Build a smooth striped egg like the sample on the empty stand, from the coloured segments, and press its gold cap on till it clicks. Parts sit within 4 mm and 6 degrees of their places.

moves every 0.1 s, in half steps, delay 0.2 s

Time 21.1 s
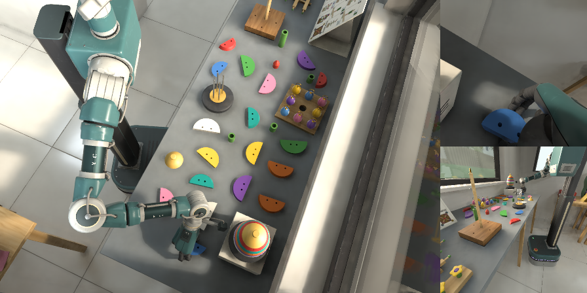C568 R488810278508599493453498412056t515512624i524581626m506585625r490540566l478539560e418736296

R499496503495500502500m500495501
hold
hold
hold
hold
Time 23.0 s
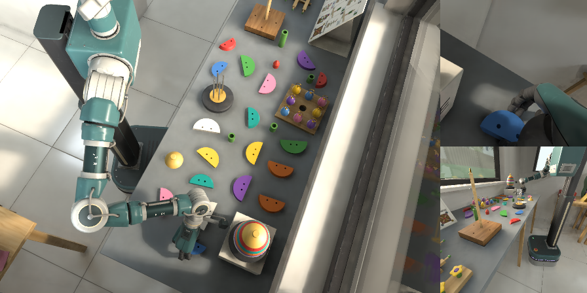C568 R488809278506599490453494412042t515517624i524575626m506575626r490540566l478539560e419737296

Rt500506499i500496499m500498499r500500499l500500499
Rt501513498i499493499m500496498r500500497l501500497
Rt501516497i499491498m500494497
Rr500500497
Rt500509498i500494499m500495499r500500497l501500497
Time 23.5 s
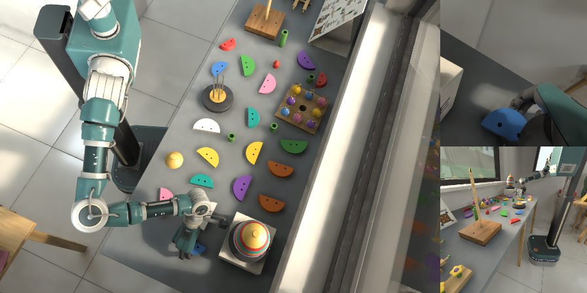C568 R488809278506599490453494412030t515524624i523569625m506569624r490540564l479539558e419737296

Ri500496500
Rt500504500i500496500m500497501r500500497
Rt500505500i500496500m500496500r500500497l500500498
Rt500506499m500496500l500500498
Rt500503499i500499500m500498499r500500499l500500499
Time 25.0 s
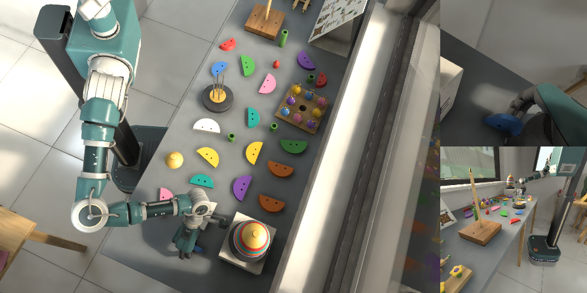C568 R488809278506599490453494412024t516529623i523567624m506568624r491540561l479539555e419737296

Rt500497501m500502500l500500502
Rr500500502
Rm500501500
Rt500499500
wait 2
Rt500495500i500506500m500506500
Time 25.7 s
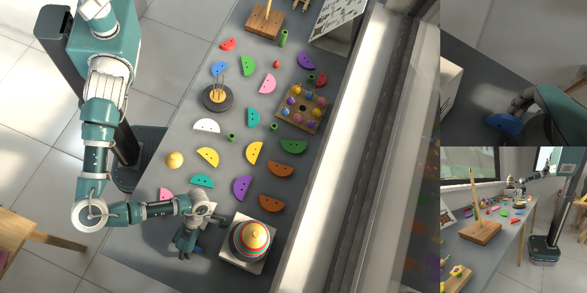C568 R488809278506599490453494412036t515521624i523572625m506572625r490540566l479539559e419737296

Rt500489500i500512500m500511500
Rt500484500i500516500m500516500
Rt500486500i500513500m500513500
hold
hold
Rt500499500
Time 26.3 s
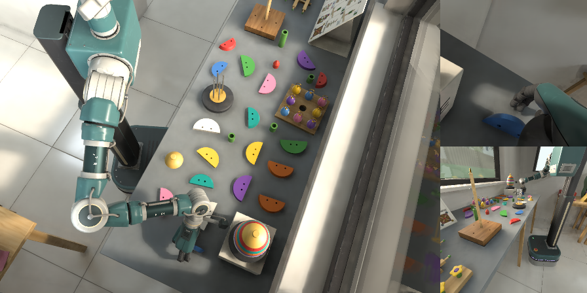C568 R488809278506599490453494412069t515505624i523589625m506589625r490540566l479539559e419737296

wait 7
R498494501501498497500t500505500i500493500m500495500
R498492501505494496500t500511500i500488500m500489500
R498490501505492498500t500512500i500487500m500488500
R501490502505492498500t500511500i500488500m500488500
R501492502505494498500t500510500i500490500m500488500
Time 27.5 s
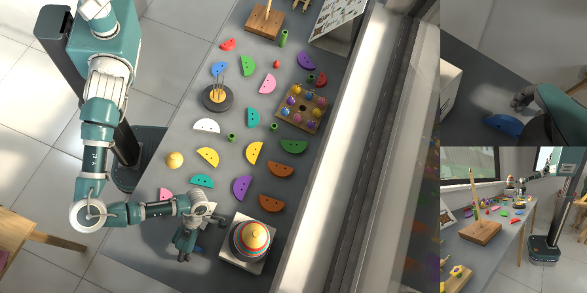C568 R488809278508599492455496411063t515507624i523584625m506586625r490540566l479539559e418735295

R499494503504496498500t500509500i500496500m500496500
Rt500502500i500497500m500496500
Rt500503500m500498500
Ri500499500m500498500
Rt501507499i500497500m500497500r500500498l500500499
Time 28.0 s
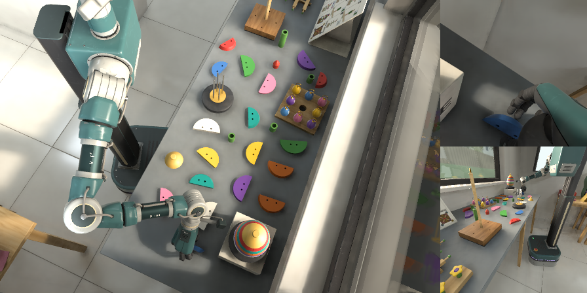C568 R488807278510599496459500409035t515521624i523571625m506572625r490540566l479539559e416731294

Rt500504500i500497500m500496500r499500500l500500501
Rt500504500i500496500m500496500
Rt500503500i500496500m500496500r500500501
Rt500504500i500496500m500496500
Rt500504500i500496500m500496500
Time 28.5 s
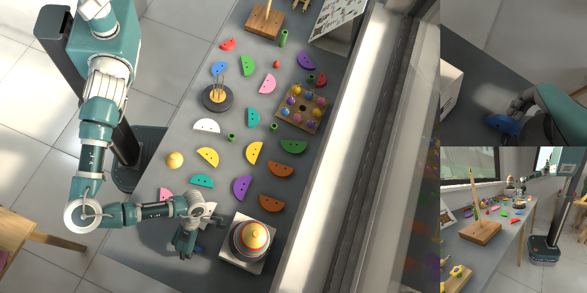C568 R488807278510599496459500409025t515527624i523567625m506567625r490540566l478539560e416731294

Rt500504500i500496500m500496500
Rt500504500i500496500m500496500
Rt500504500i500496500m500496500
Rt500504500i500496500m500495500
Rt499500500i500499500m501500500
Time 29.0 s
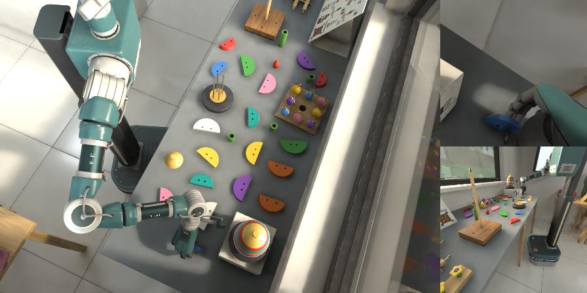C568 R488807278510599496459500409013t515533624i523561625m506561625r490540566l478539560e416731294

Rt500505498i500499499m500499499r500500499l501500499
Rt500508497i500498499m500498498r500500497l501500497
hold
Ri499496499m500496498r500500497l501500497
Rt501506499r500500497l500500497
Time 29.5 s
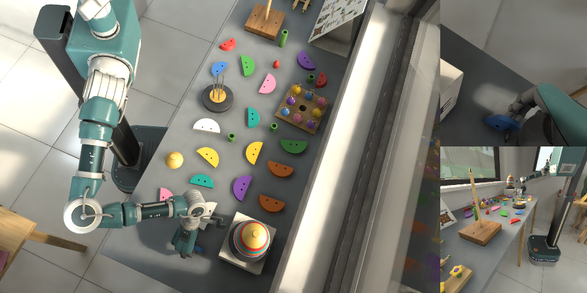C568 R488807278510599496459500409011t515534624i524560625m506560625r490540564l479539558e416731294

hold
Rr500500497l500500498
Rm499496499l500501498
hold
Rr500501498
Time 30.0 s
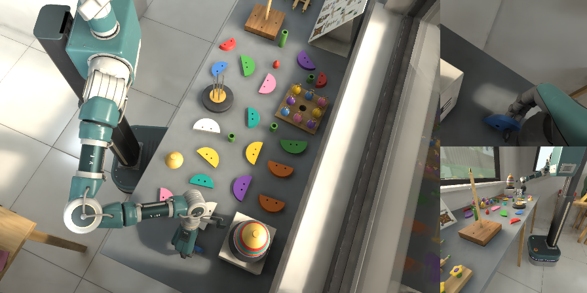C568 R488807278510599496459500409010t515534624i523559625m507560625r490540560l479539554e416731294

hold
Rm500497499l500501499
Rr499501499
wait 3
R499500503
R499502503
hold
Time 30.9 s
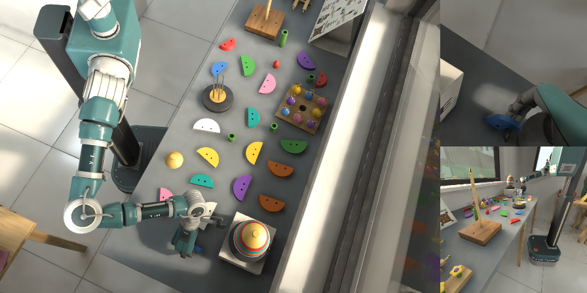C568 R488807278510599496459500409010t515534624i523559625m506559625r490542557l478541552e416731294

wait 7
R498502501
R498504501
hold
R499504503
hold
hold
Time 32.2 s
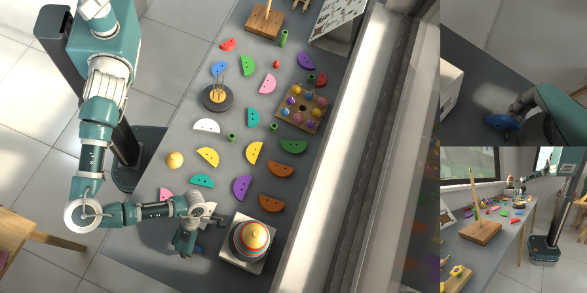C568 R488808278510599496459500409010t515534624i523559625m506559625r490542557l478541552e416732294

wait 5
R499502503500498500500t501511496i500495498m500495498r500501500e507480492
Rt501517494i499492498m500493497e521452484
Rr500501499l500500499e532442483
Rm500493497e532446488
Ri499492497e526458490
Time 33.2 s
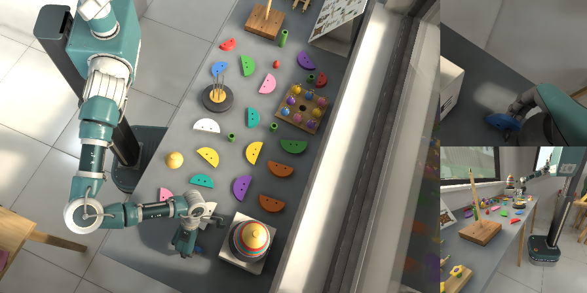C568 R488808278510599496460500408009t516535624i524559625m506559625r490542557l478541552e418727293

Rl500501499e519470494
Re516478497
R499500503500500500500
Re508488498
hold
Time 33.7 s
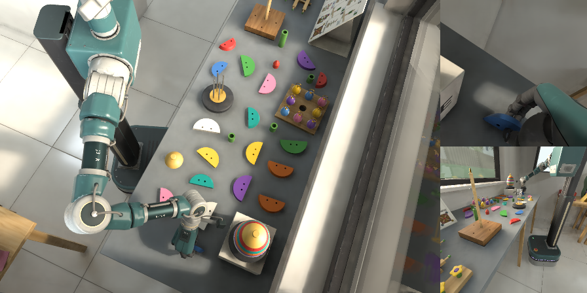C568 R488808278510599496460500408009t516535624i524559625m507559625r490543556l478542551e425716290

hold
Re506492499
hold
hold
R498500501
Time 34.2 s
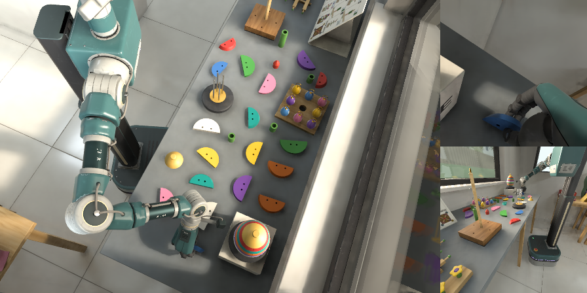C568 R488808278510599496460500408009t516535624i524559625m507559625r490543556l478542551e427714290

hold
Re504496498
hold
hold
Re504498498
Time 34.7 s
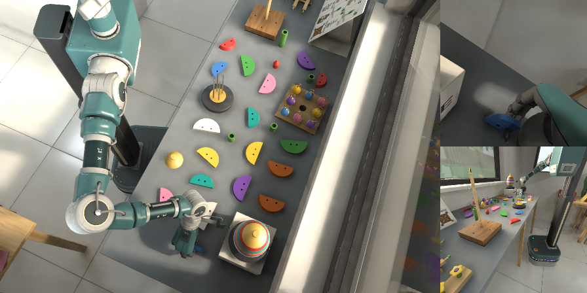C568 R488808278510599496460500408009t516535624i524558625m507559625r490543556l478542551e427713290

hold
hold
hold
Rt502516494r500501499
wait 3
R494488505
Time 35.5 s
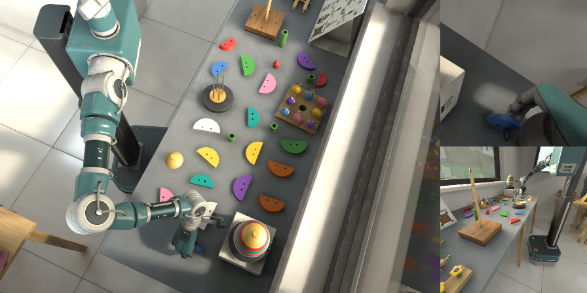C568 R488808278510599496460500409009t516535624i524558625m507559625r490543556l478542551e428712290

R487474510
R482456513
R478442514
R473428519e461454502
R472418526e443470504
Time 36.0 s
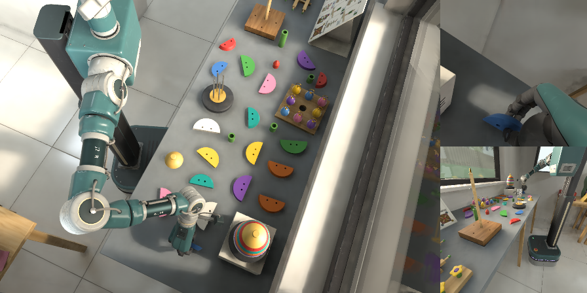C568 R485800280510599496460500408009t516535624i524559625m507559625r490543556l478542551e424705290

R473414537505498502500e426498507
R477416550511494504500e425524510
R489420571516488506500
R500426588520484506500
R511448587521484508500
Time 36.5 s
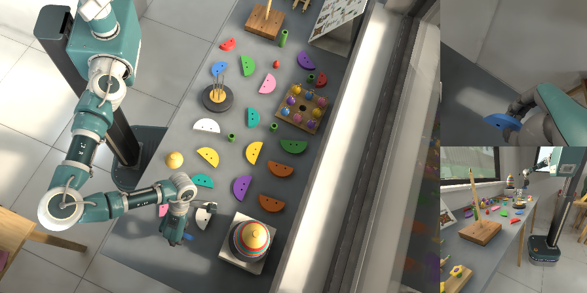C568 R479780291508600502464505407009t516535624i524559625m507559625r490543556l478542551e410704292

R519464584522484510500
R521466585522482510500t503516495i498492497m499492497
R520466588523482507500
R518464588523484507500
R518462587524484509500
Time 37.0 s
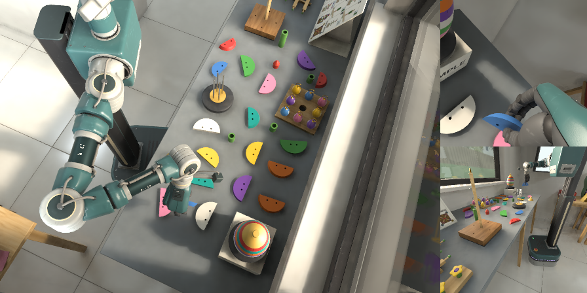C568 R482770312499598520476519405009t516535624i524559625m507559625r490543556l478542551e415705291

R519464586524482509500
R519466586524482509500e559498499
R518468587524482509500e563496502
R518472588526482508500e565498503
R521474589527480510500
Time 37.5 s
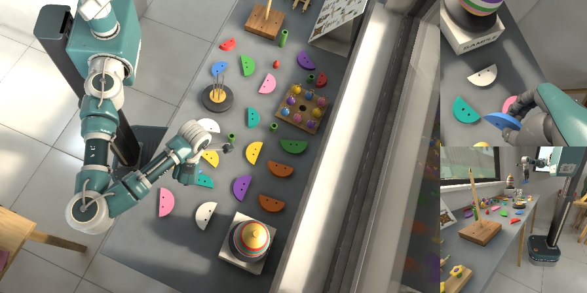C568 R487760336487591539489538408009t517535624i524559625m506558625r490543556l478542551e430707290

R523476589527480510500
R524480586528480509500e565498512
R523484584528480509500e562496516
R524486581528478509500e562500520
R525490579529478511500t501516495
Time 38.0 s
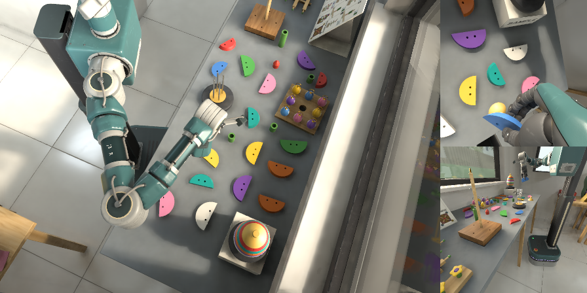C568 R493753360470577556501559419009t517535624i524559625m506558625r490543556l478542551e450707293

R526496576529480511500
R525500574528480509500
R526500572528480509500
R526502572528480509500
R526502572527480510500
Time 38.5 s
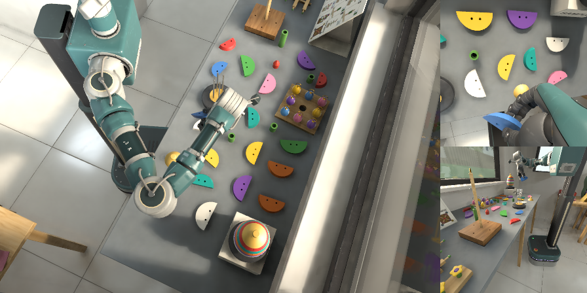C568 R500751383449554567509581441009t517535624i524559625m506558625r490543556l478542551e471711302

R526502572527480510500
R526502572528480509500e554522546
R527504573528480509500e551524549
R527502573528480509500e552528556
R524502572528480509500t500516494
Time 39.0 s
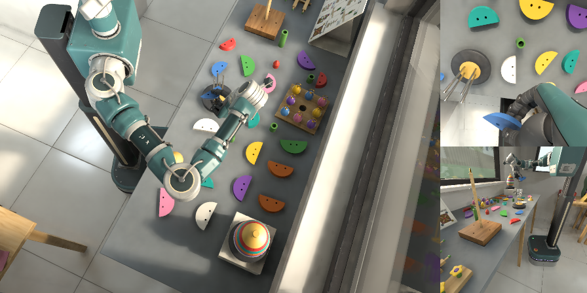C568 R508751402431531566510594466009t517535624i524559625m506558625r490543556l478542551e487717314

R524504572527480510500
R525504574527480510500
R524508577527480510500
R522514571527480510500e537524576
R513534547519488507500e522520554
